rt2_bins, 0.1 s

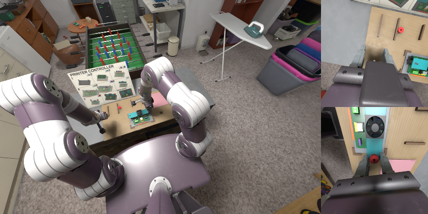R 420 -68 89, 1 0 -100, 98 21 1, 34. L 437 254 133, 48 8 -87, 3 -100 -8, 51. Base. Camera 6 -21 808, 48 -17 -86, -33 -94 0

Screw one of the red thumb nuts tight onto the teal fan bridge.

0 127 128 128 127 128 170 163 128 128 128 128 128 128 117 128 128 128
